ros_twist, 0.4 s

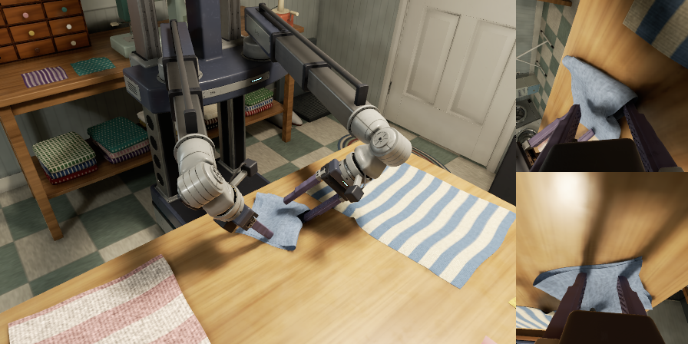R 706 -341 817, -6 58 -81, -100 -9 1, 38. L 723 -245 836, -48 -48 -73, 52 51 -68, 54. Camera 1182 -717 1417, -63 49 -60, 61 79 1

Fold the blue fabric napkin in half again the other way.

right_twist: {linear: {x: 0.000, y: -0.001, z: 0.003}, angular: {x: 0.00, y: 0.00, z: 0.00}}
right_gripper: {position: 0.039}
left_twist: {linear: {x: 0.022, y: 0.020, z: 0.019}, angular: {x: -0.07, y: 0.08, z: 0.02}}
left_gripper: {position: 0.055}
